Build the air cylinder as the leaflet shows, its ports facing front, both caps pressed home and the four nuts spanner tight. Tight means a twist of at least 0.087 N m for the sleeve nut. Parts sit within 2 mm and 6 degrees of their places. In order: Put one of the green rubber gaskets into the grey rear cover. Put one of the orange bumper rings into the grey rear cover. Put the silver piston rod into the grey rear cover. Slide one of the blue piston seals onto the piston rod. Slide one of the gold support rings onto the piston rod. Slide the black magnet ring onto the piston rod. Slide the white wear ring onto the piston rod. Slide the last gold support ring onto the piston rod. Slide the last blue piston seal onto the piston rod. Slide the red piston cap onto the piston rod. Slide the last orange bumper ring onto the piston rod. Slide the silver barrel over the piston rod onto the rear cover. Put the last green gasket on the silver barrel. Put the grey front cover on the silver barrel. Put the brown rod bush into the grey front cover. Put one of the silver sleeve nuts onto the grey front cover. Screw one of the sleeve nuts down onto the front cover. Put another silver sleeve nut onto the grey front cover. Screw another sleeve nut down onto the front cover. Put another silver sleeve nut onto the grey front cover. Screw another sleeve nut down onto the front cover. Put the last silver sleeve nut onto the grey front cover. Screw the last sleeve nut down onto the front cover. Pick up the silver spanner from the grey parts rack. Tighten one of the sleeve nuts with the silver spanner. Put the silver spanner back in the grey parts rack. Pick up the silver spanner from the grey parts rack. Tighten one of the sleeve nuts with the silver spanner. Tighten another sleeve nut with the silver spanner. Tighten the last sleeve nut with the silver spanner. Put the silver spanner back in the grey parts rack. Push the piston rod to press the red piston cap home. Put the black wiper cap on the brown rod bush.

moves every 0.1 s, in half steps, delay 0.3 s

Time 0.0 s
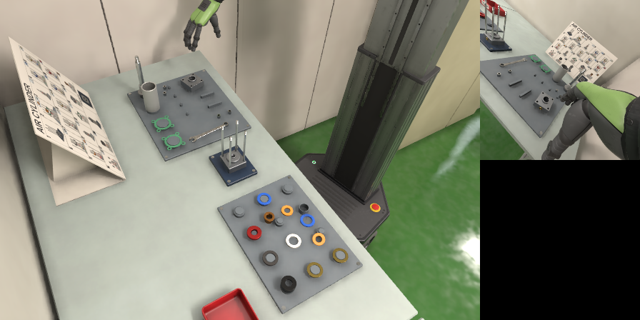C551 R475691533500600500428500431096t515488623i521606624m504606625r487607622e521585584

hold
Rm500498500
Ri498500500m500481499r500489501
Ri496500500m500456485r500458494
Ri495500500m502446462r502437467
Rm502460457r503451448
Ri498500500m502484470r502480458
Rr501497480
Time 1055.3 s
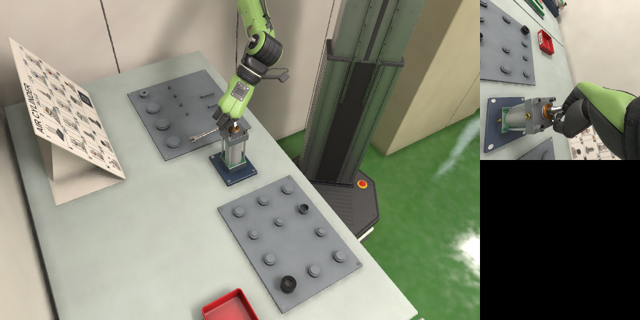C551 R493682424462591516463501407000t515537624i516557625m506544567r490541559e512627512

R499498501491534489500
R499500501490534491500t502509497i502489496m500501499r500501499
R499500501490534491500t501506498i501491497
R499498501491534492500t501505498i501492497
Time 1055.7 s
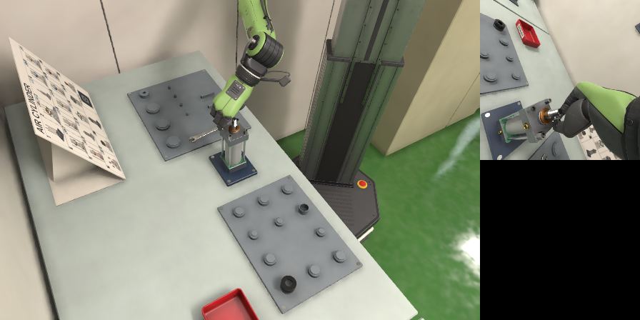C551 R493682424473595516444498417000t515537624i516557626m506544564r490542557e513628510

R499500501491534492500t501504499i501493498r500500501
R499500501491534492500m500500501
R499500501490534493500t502507498i502490497
R499500501490530493500
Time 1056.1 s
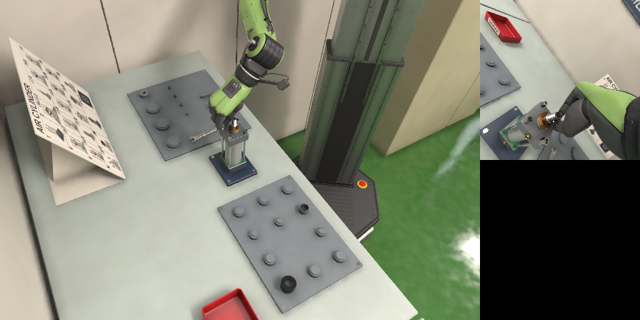C551 R493682424485598515423498436000t515537624i516558626m506545563r490543556e514630507

R499500501493524496500t502506498i502491497m500500499r500500499
R500500500497516497500t500503499i500496498
Rt499500500i499500500m500500501r500500501
Rt500498500i499502500m500500501r500500501
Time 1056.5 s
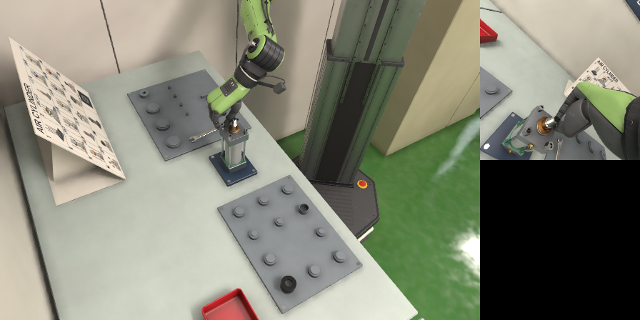C551 R493682424493599510410498456000t515537624i516558626m506545564r490543557e515631505

Rt501497500i500503500
Rt501496500i500504500
Rt500496500i499505500m500500502r500499502
Ri499503500r500499505
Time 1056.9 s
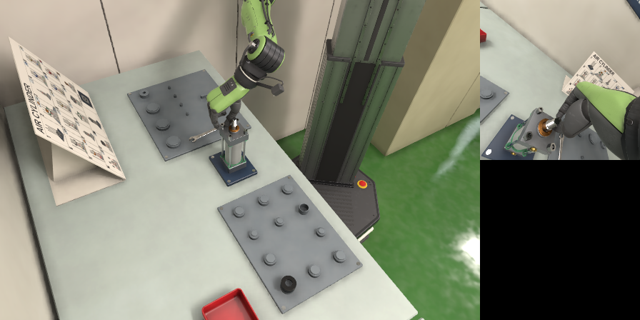C551 R493682424495599510408499460002t514535624i516560626m506545564r490543557e516631504

Rt500498500m500498505r500499505
R501498501501496501500m500499504r500499505
R501498501503488503500i500499500m500500506r500499504
R501498499506478505500m500500505r500499503
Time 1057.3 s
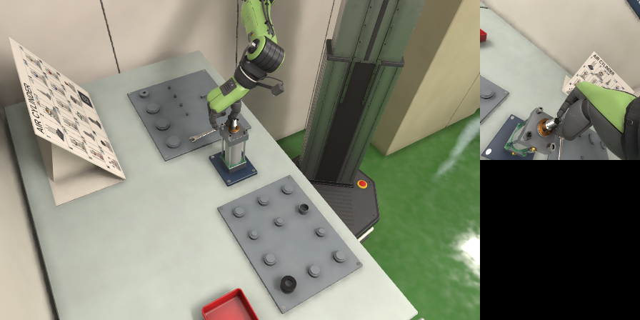C551 R493682424495599510408499460008t515531624i515564626m507545566r490542560e516631504

R501498499507470507500m500500502
R501500499509466508500m500500502r500500501
R503500500509466508500
R504500498510466509500
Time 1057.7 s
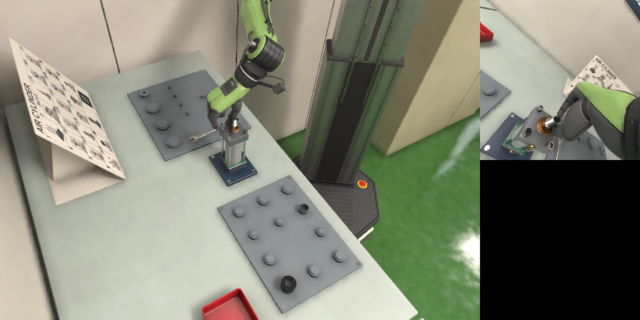C551 R493682424491599512413498450008t515531624i515564626m507544573r490540565e515630506

R504500498510464509500
R504502498510466509500
R503502500510466509500
R503500500509466511500
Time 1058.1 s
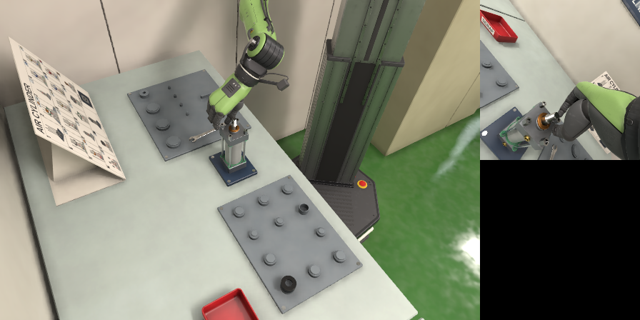C551 R493682424481597516429498430008t515531624i515564626m507544574r490540566e513629509

R503500500509466511500
R506502500509468511500
R506502500509468511500
R504502501511466512500
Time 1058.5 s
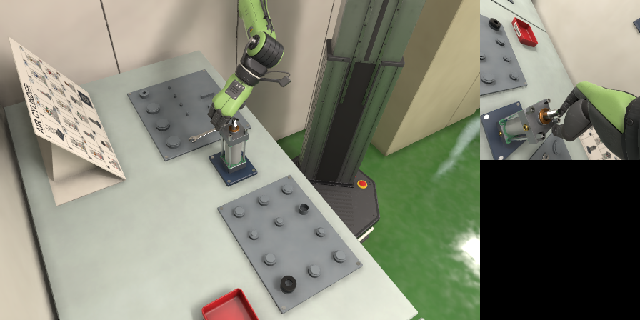C551 R493682424470594517449499414008t515531624i515564626m507544574r490540566e512627511

R504500501509466514500i500498500
R503500500506472511500t501501500i501496499
R501502501506478508500t501506499i501492498m500500498r500500499
R501504501505486507500t500501500i500498499m499500500r500500501
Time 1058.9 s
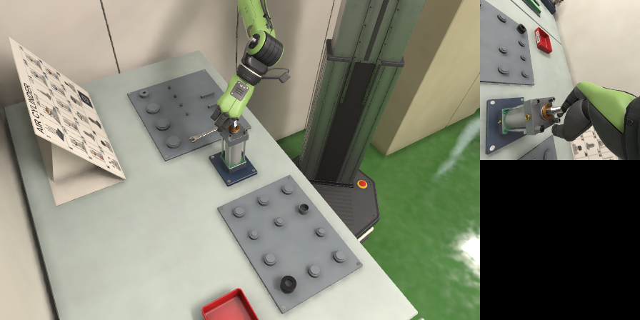C551 R493682424458590515471502404008t515531624i515564626m507544574r490540566e512626513

Rt500504499i501495499m500500499r500500499
Rt500498501i500503501m500500501r500500501
Rt500498501
Rt499502501
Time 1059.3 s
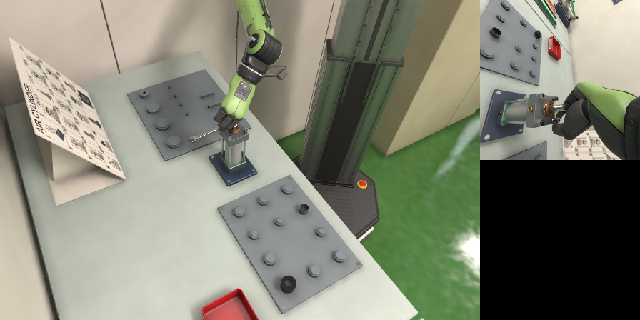C551 R493682424451586511485504401003t515534624i516559625m506544573r490540566e511625514

Rt500501500i500499500
Rt500506498i500493498m500500499r500500499
Rt500503500i500495500m500500501
Rt500504499i500497499m500499500
Rt501508498i501493497m500500498r500500498
Rt502512496i502489496m500500497r500500497
Ri502489496m500500497r500500497
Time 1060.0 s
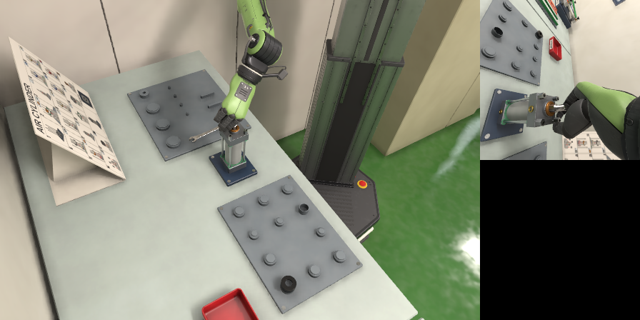C551 R493682424451587512484504401001t515535624i516559626m506544574r490540566e511625514

R501498499499504499500m500500497r500500497
R500498500497512495500t501511496m500500497r500500497
R500498500494520492500m500500497
R499498499491528489500m500500497r500501497
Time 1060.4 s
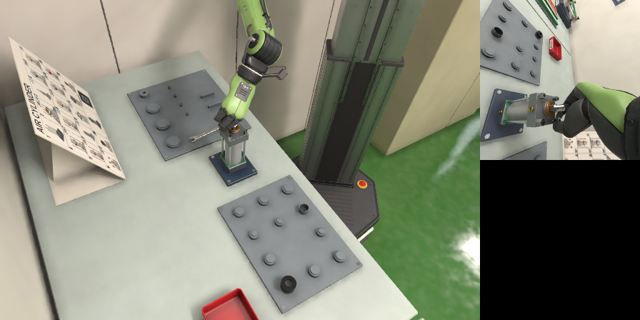C551 R493682424451587512484504401000t515537624i516558625m506544571r490540562e511625514

R499498499492532488500
R499498499492534488500m500500497r500501497
R499498499491534489500
R497498500489534488500m500500497r500501498
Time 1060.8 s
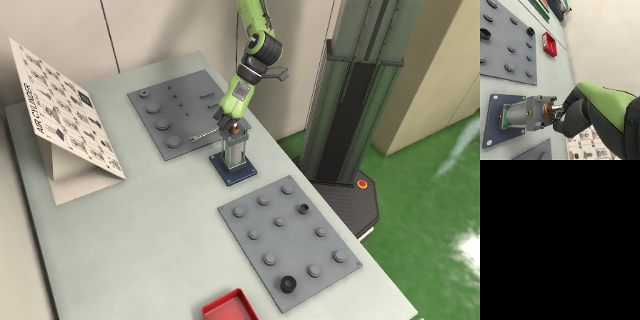C551 R493682424458590514472502404000t515537624i516558625m507544568r490541559e512626513

R497498500488534489500
R499498499490534491500
R499498499491534489500m500501499r500501500
R497498500491534492500
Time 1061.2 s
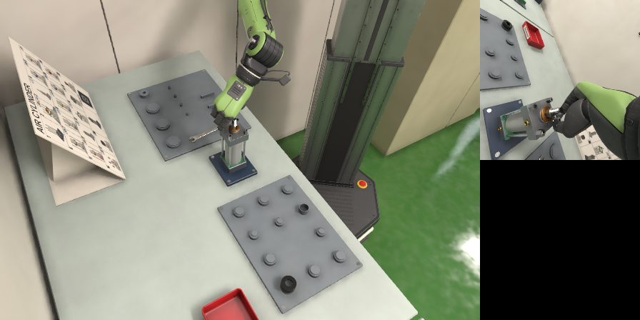C551 R493682424472594517446499416000t515538623i516558625m507544564r490542556e513628510

R497498500491534492500
R499498501491534492500
R499498501488534492500
R499500501488534492500
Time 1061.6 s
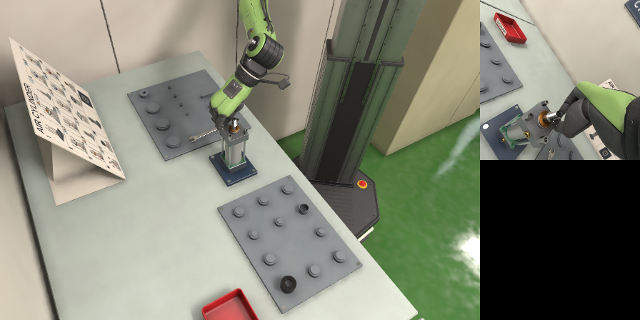C551 R493682424482597515427498432000t515538623i516558625m507545563r490543556e514629508

R499500501491530495500
R500498500494524495500t502510497
R500498500497516497500t501505499i501495499
Rt500499500i500500499
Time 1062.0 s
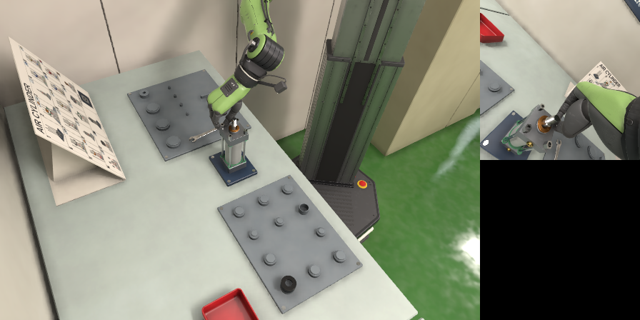C551 R493682424491599511414498449000t515538623i516558625m507545563r490543556e515630506

Rt500498500i500502500
R501500501500500500500t500497500i499503500
hold
hold
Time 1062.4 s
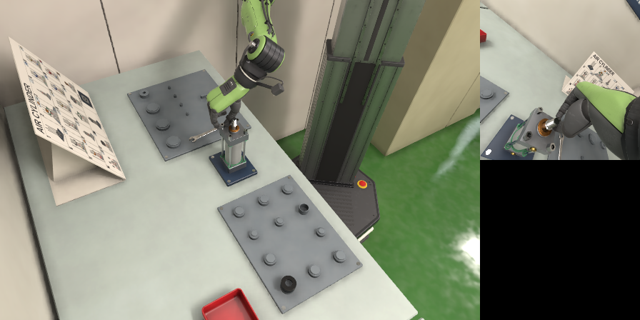C551 R493682424494599509408499460001t514536624i516559625m507545563r490543556e515631504

R500500500t500498500m500500502r500499502
Rt500497500i500501500m500499505r500499505
Ri500502500m500497506r500499505
Rt501498500m500499506r500499505
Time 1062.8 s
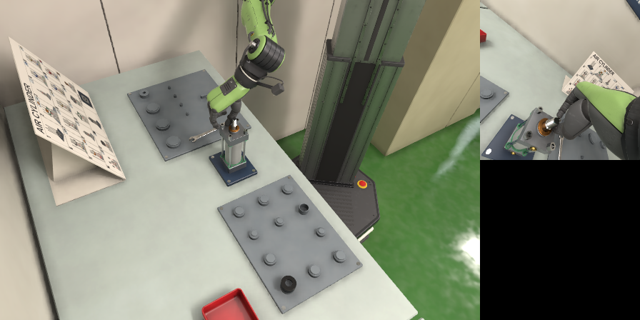C551 R493682424495599509408499460005t514534624i515561625m507545563r490543556e515631505

Rr500499505
Rm499501504r500499504
Rm499501504
R500500500501496501500r500499501
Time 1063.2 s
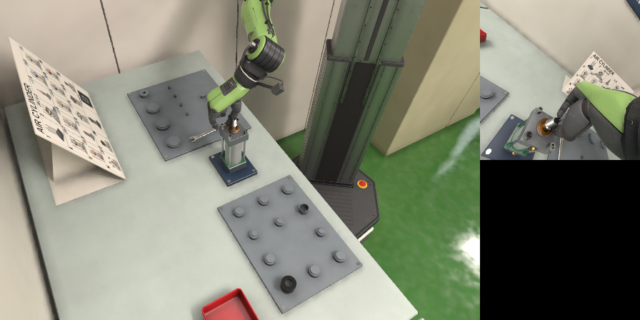C551 R493682424495599509408499460008t515531624i516564625m507543570r490541563e515631505

R500498500503488503500
R501498499506478505500
R501498499507470507500
R504500498509466508500
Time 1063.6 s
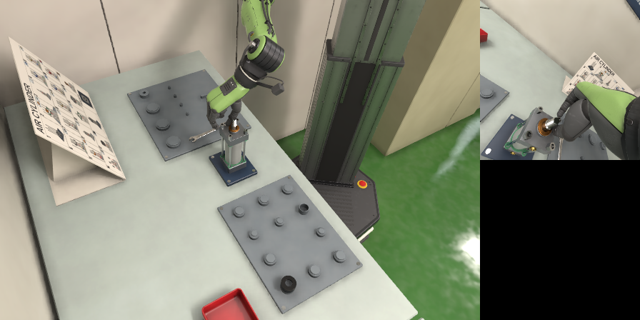C551 R493682424494599510409499458008t515531624i515564625m506544574r490540566e515631505

R504500498510464509500
R504500498510466509500
R504502498510466509500
R503502500510466509500
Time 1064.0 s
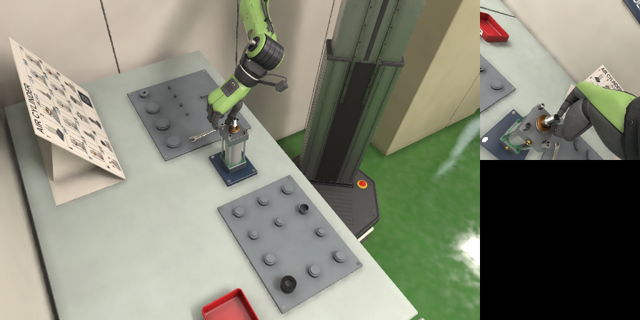C551 R493682424485598514423497437008t515531624i515564625m506544574r490540566e514629507

R503500500509466511500
R503500500509466511500
R506502500509466511500
R506502500509468511500
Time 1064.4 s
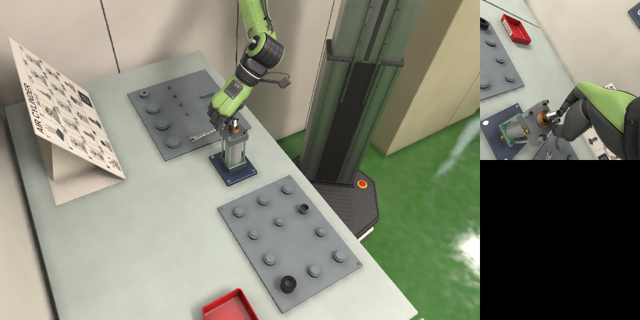C551 R493682424474595517441498420008t515531624i515564625m506544574r490540566e513628510

R503502500509468511500
R503502500511468512500
R504502501509466514500
R504500501508470512500
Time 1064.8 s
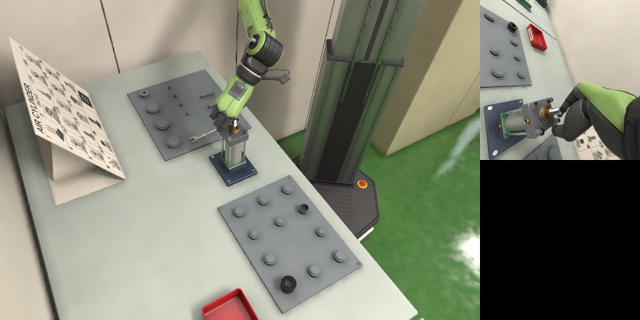C551 R493682424463592515462500408008t515531624i515564625m506544574r490540566e512626512

R504502501506478508500
R503502500503486505500
hold
R500500500
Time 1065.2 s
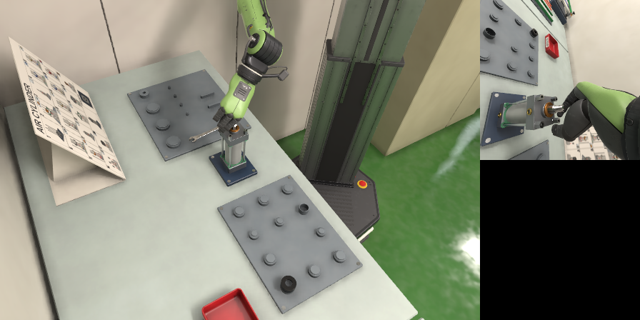C551 R493682424453587512482504402008t515531624i515564625m506544574r490540566e512625514

hold
Rt500499500
Rt500503501i500496501
hold
Rt500504500i501495500
Rt500501500
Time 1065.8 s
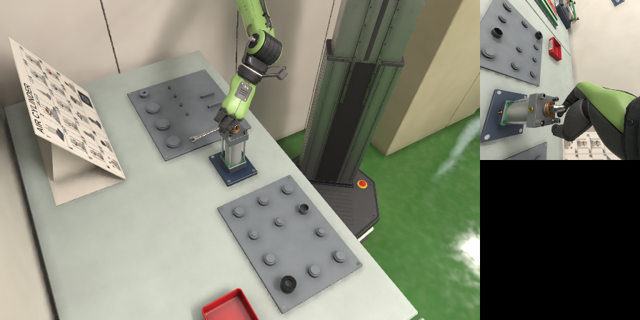C551 R493682424451587511484504401008t515530624i515564625m506544574r490540566e511625515

Rt500505499i501493498m500500499
Rt500509497i501489496m500500497r500500497
Rt501513496i502486495
Rm500500497r500500497
R500498500499504499500m500500497r500500497
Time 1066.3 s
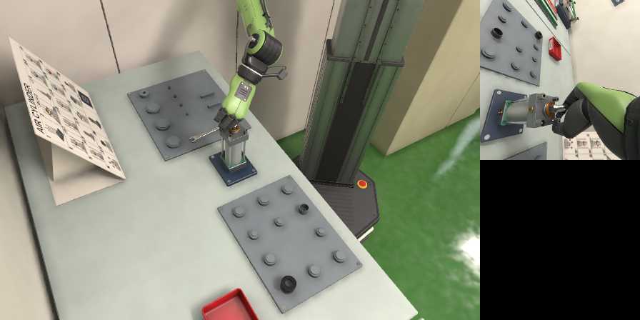C551 R493682424451587511484504401001t515535624i516558625m506544574r490540566e511625515

R500498500498512496500m500500497
R500498500495520493500t501507498i501492498m500500497r500500497
R500500500492528488500t501505498i501494498m500500497r500501497
R497498500491532486500t500503499i500495498m500500497
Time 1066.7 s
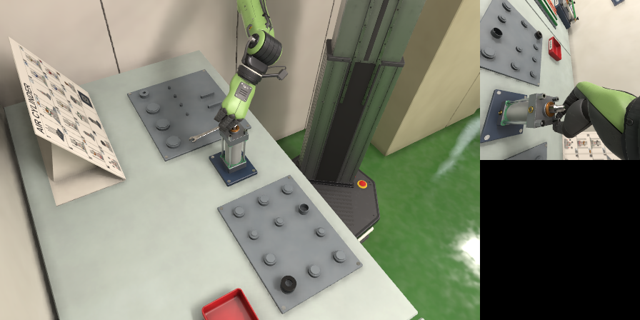C551 R493682424452587512482503402000t515536624i516557625m506544569r490540561e512625514

R497498500489534488500r500502499
R497498500491534489500t501505499i501493498
R499498501491534489500
R499498501491534489500
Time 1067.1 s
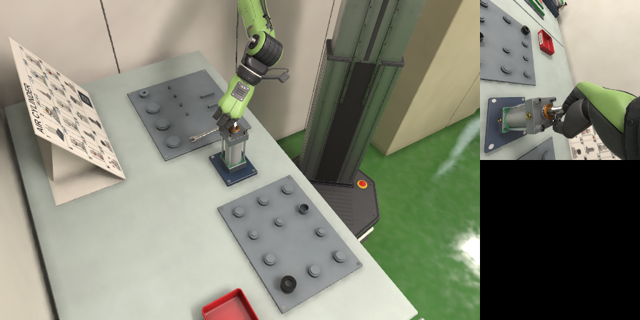C551 R493682424462591515463500407000t515536624i516557625m506544566r490541558e512627512

R499498501491534489500
R499500501490534491500t501506498i502491497m500500499r500500499
R499500501490534491500i502490497m500501498
R497498503490534491500t501507498i501489496r500501498
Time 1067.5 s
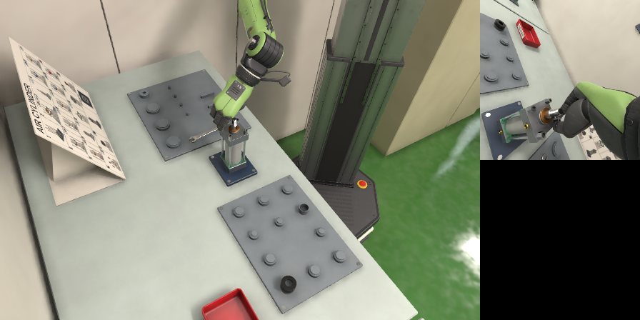C551 R493682424474595517441498419000t515536624i516558626m506544565r490542558e513628509

R497498503491534492500t502508497i502488495
R499498501491534492500t502510497i502486495
R499498501491534492500i502487495m500500499
R500498503490532493500
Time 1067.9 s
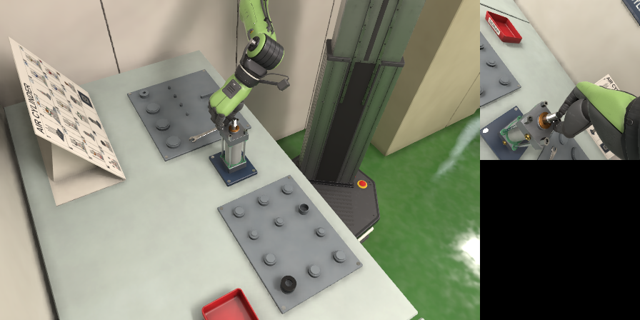C551 R493682424485598514423498436000t515537624i516557625m506545564r490543556e514629507

R500498503493524496500t501509497i502488496
R501500501497516497500t500504499i501494498
Rt500499500i500499500m500500501
Rt500498500i500501500
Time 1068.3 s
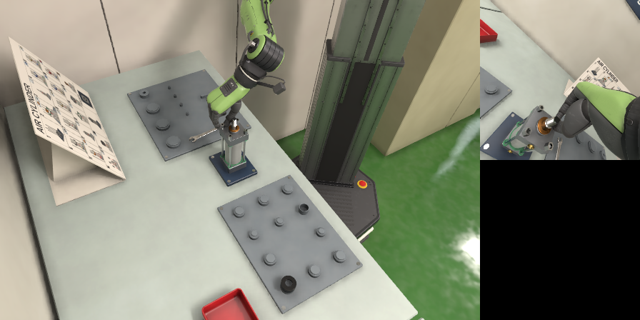C551 R493682424493599510410498456000t515537624i516557625m506545563r490543556e515631505

Rt500497500i500502500
Rt500496500i500503499
hold
hold
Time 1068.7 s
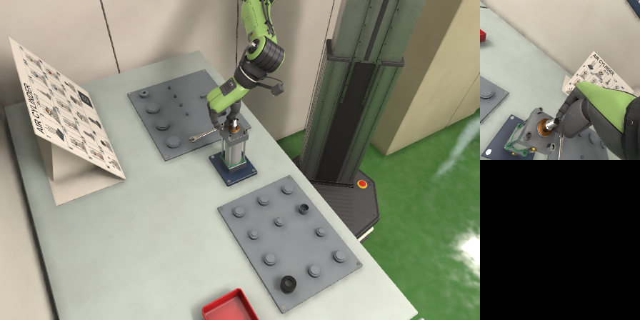C551 R493682424495599510408499461002t515535624i516559626m506545564r490543556e516631504

R500498500i499502500m500500502r500499503
Rt500499500m500498506r500499505
Rm500499505r500499505
Rt500498500m500500502r500499505
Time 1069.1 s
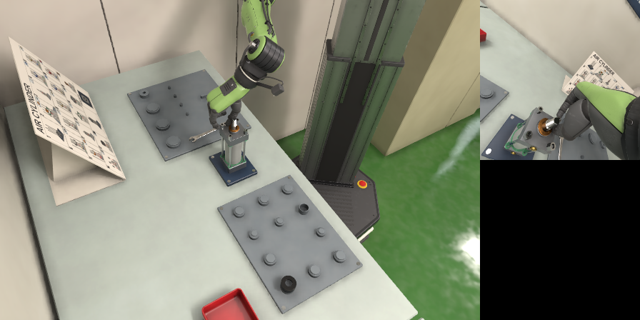C551 R493682424495599510408499460007t515532624i516562625m506545564r490543556e516631504

Rm500499504r500499505
Rr500499504
R500500500500496500500m500499504r500499502
R501500499503488503500r500499501
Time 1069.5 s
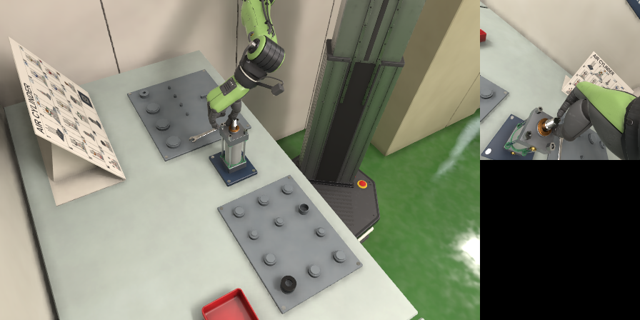C551 R493682424495599510408499460008t515530624i515564625m506544568r490541563e516631504

R501498499506478505500m500501502
R501498499507472507500
R503500500507468507500
R504500498509468508500
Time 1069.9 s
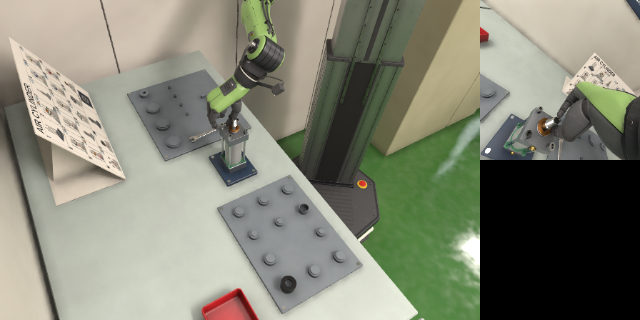C551 R493682424493599511411498455008t515530624i515563625m506543573r490540566e515631505

R504500498509468508500
R504500498509468508500
R503502500510466509500
R503502500510466509500
